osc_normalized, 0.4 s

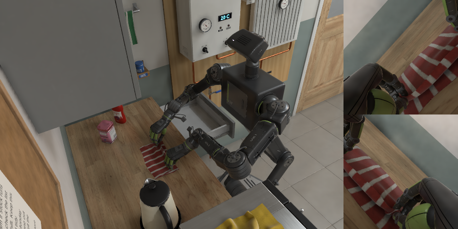R 489 -182 936, 30 9 -95, 91 27 31, 0, tips 17 44 122, 22 58 125, 4 54 124, -13 52 122, -27 54 110. L 495 5 936, 31 1 -95, -92 24 -30, 0, tips 16 -44 122, 21 -58 125, 4 -54 124, -13 -51 122, -28 -53 109. Base. Camera 802 875 2002, -29 -73 -62, -90 43 -9

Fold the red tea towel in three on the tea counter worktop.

[0.198, 0.002, 0.159, -0.004, 0.061, 0.008, 0.99, 0.000, 0.000, 0.000, 0.000, 0.000, 0.000, 0.000, 0.000, 0.000, 0.000, 0.000, 0.000, 0.000, 0.000, 0.000, 0.201, -0.002, 0.166, 0.021, 0.067, -0.001, 1.00, 0.000, 0.000, 0.000, 0.000, 0.000, 0.000, 0.000, 0.000, 0.000, 0.000, 0.000, 0.000, 0.000, 0.000, 0.000, 0.000, 0.000, 0.000]
